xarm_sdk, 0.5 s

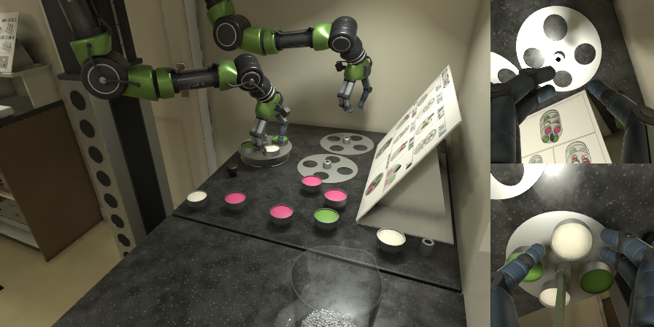R 428 67 931, 1 -2 -100, -43 -90 2, 61, tips 0 -40 145, 12 39 147, -12 38 147. L 631 295 987, 0 0 -100, 58 81 0, 37, tips 0 27 145, 12 -27 146, -12 -27 146. Base. Camera 771 -762 1353, -41 78 -48, 90 43 -7
right.set_servo_cartesian([427.7, 66.9, 931.0, 179.1, -0.8, -25.5])
right.set_gripper_position(414)
right.move_thumb(0.0, -40.0, 145.2)
right.move_index(11.5, 38.7, 146.5)
right.move_middle(-11.5, 38.4, 146.9)
left.set_servo_cartesian([630.6, 295.2, 987.3, -179.9, -0.1, 144.6])
left.set_gripper_position(249)
left.move_thumb(0.0, 27.4, 145.3)
left.move_index(11.5, -26.6, 146.4)
left.move_middle(-11.5, -26.6, 146.2)
base.move(0.0, 0.0, 0.0)

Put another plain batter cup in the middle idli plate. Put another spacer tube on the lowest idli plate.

right.set_servo_cartesian([484.1, 3.4, 959.0, 179.5, -0.3, -31.4])
right.set_gripper_position(427)
right.move_thumb(0.0, -41.1, 145.2)
right.move_index(11.5, 39.8, 146.5)
right.move_middle(-11.5, 39.3, 146.9)
left.set_gripper_position(248)
left.move_thumb(0.0, 28.0, 145.6)
left.move_index(11.5, -26.5, 146.4)
left.move_middle(-11.5, -26.5, 146.3)
base.move(0.1, 0.1, 0.0)
